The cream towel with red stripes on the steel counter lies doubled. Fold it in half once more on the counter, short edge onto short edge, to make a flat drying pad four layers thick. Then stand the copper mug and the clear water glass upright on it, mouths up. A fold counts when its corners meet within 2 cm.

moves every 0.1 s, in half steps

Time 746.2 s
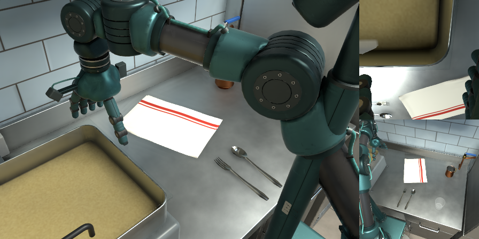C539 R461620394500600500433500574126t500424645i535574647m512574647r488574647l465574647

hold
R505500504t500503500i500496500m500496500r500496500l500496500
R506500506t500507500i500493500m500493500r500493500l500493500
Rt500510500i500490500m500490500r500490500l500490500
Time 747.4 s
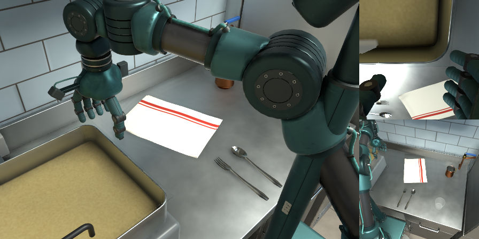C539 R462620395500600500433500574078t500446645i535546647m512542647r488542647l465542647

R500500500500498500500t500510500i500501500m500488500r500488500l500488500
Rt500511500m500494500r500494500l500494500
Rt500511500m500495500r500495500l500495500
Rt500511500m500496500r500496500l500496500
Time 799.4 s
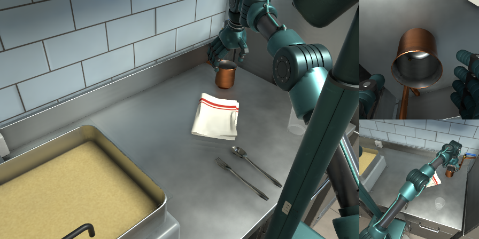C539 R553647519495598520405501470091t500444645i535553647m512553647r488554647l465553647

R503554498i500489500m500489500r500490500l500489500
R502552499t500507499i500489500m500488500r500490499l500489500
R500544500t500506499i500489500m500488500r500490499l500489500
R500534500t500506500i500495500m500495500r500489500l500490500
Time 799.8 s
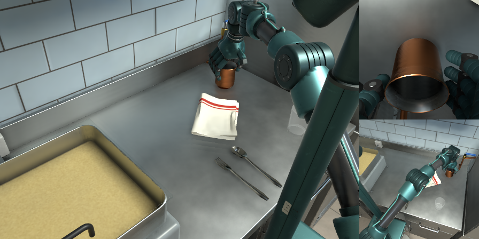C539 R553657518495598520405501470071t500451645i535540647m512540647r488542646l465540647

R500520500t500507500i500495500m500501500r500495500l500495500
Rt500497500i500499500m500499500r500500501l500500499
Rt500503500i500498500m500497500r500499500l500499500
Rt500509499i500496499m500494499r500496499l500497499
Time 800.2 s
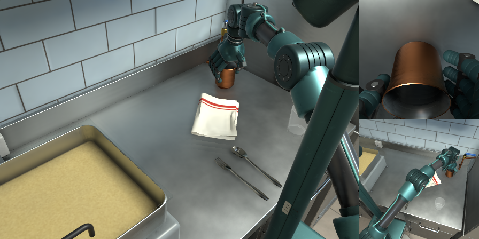C539 R553658518495598520405501470069t500452645i535538647m512540647r488539647l465537646

Rt500514499i500495499m500493499r500494499l500495499
hold
Rt500515499i500494500m500489500r500491500l500494500
Rt500515499i500494500m500488499r500490499l500495500
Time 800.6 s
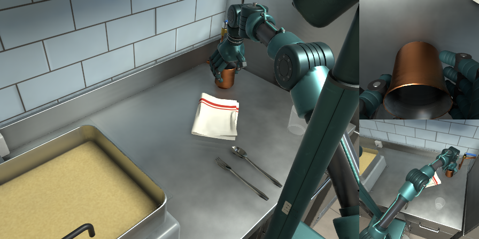C539 R553658518495598520405501470066t500455644i535533646m512540646r488539647l465532646

Rr500489499l500495500
Rm500487499
hold
hold
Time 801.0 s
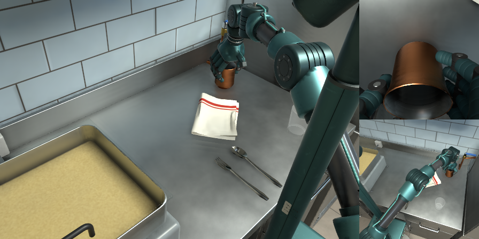C539 R553658518495598520405501470065t500455644i535529646m512539647r488539647l465528646

hold
R500498500
R500490500
R500478500
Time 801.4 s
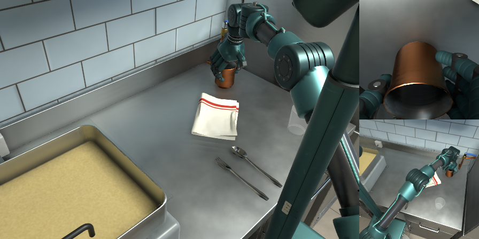C539 R553657518495598520405501470065t500455644i535529646m512539647r488539647l465528646

R500462500
R500452500
R500456500
R500466500
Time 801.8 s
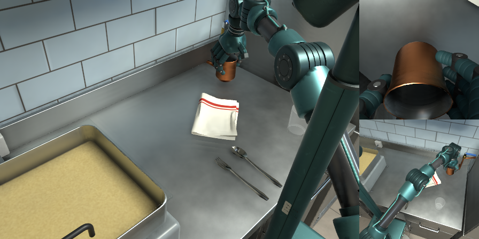C539 R553649518495598520405501470065t500455644i535529646m512539647r488539647l465528646

R500482500
hold
R500498500
hold
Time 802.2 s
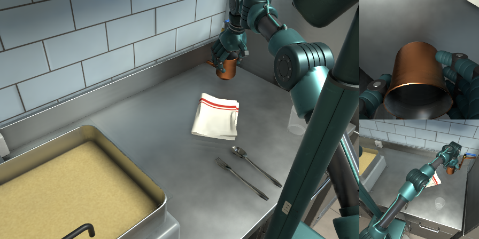C539 R553648518495598520405501470065t500455644i535529646m512539647r488539647l465528646

hold
R495498484
R491498466
R486494436
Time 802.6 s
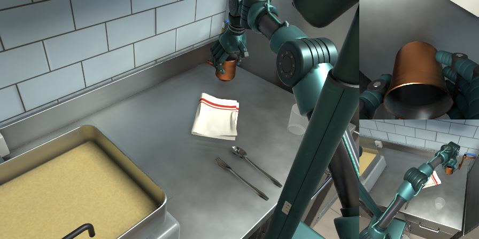C539 R552648514495598520405501470065t500455644i535529646m512539647r488539647l465528646

R483496415
R478492395
R477494386
R476492384
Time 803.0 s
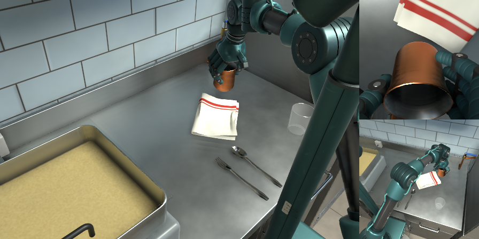C539 R548647494495598520405501470065t500455644i535528646m512539647r488539647l465528646

R478496388
R483510411
R488526435
R492540467
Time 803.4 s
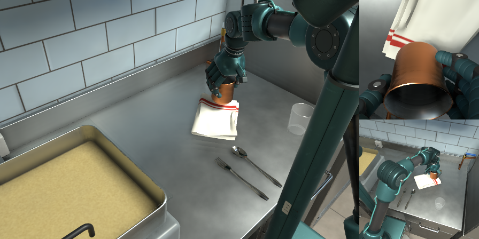C539 R545650478495598520405501470065t500455644i535528646m512539647r488539647l465528646

R497542488
R499536498
R500524500
R500514500
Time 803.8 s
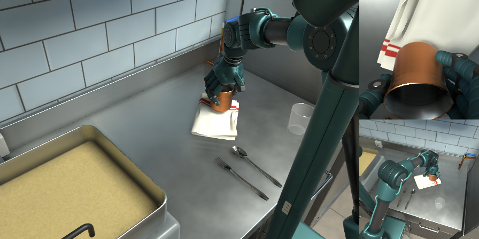C539 R545656477495598520405501470065t500455644i535528646m512539647r488539647l465528646

hold
hold
hold
R500500500t500508500m500494500r500494500
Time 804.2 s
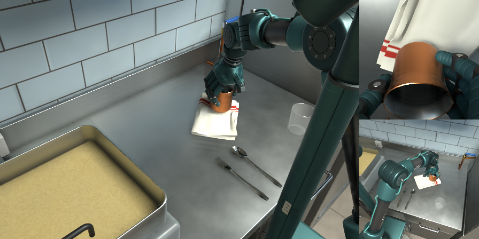C539 R545657478495598520405501470065t500455644i535528646m512539647r488539647l465528646

R500502500t500499500m500499500r500499500
Ri500501500m500501500r500501500l500501500
Rt500499500
Ri500502500m500501500r500501500l500502500
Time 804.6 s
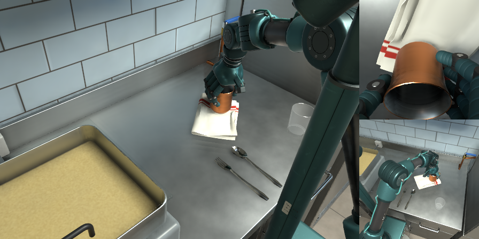C539 R545657478495598520405501470069t500453645i535529646m512541647r488540647l465529646

Rt500499500i500502500m500501500r500501500l500502500
Rt500495500i500506500m500505500r500505500l500506500
Rt500491500i500513501m500508500r500508500l500513501
Rt500489500i500519501m500510500r500510500l500519501
